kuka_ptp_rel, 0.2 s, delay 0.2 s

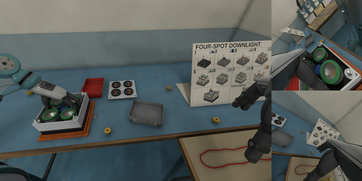R joints 119 28 -62 133 86 -115 99, 399 -93 250, 0 0 -100, 100 0 0, 96, tips 15 -12 123, 21 106 124, 4 106 125. L joints 86 117 -79 121 123 -60 -62, 329 444 72, 0 6 -100, -55 83 5, 96, tips 15 12 123, 21 -106 124, 4 -106 125. Torso joints 179. Base. Camera 201 39 438, 67 35 -66, 46 -89 0

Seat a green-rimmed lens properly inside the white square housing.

L: PTP_REL {A1 0.28, A2 0.41, A3 1.52, A4 0.08, A5 0.79, A6 -1.46, A7 0.58}
